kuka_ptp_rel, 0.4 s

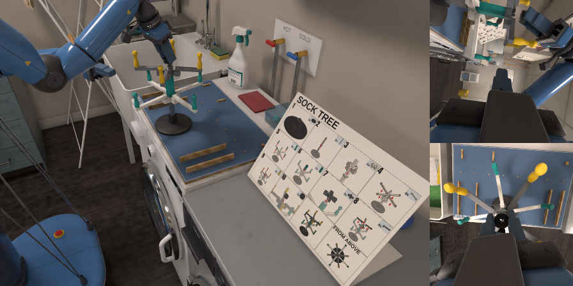R joints -15 29 96 0 -102 0, 636 -67 1136, 37 10 -93, 26 -97 0, 29. L joints -1 -14 102 91 -59 -3, 456 17 1081, 50 -86 0, 0 0 100, 0. Torso joints 830. Base. Camera 319 -1040 1570, 35 70 -62, 89 -45 0

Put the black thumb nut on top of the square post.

R: PTP_REL {A1 -0.03, A2 -0.20, A3 -0.68, A4 -0.01, A5 0.84, A6 0.03}
R: GRIP(0.0)
L: PTP_REL {A1 0.02, A2 0.12, A3 -0.16, A4 0.00, A5 -0.02, A6 0.01}
L: GRIP(0.4)
